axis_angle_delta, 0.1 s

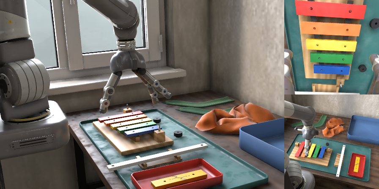R 381 14 876, 1 0 -100, 100 4 1, 152, tips 0 -93 176, 30 125 157, 0 91 178, -30 125 157. Camera 22 -1067 1197, 34 91 -25, 93 -36 -5

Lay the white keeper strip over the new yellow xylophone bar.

position: 0.0 0.0 0.6; rotation: 0.18 0.98 -0.03 0.4; thumb: 0.0 0.1 0.0; index: 0.0 0.0 0.0; middle: 0.0 0.0 0.0; ring: 0.0 -0.1 0.0
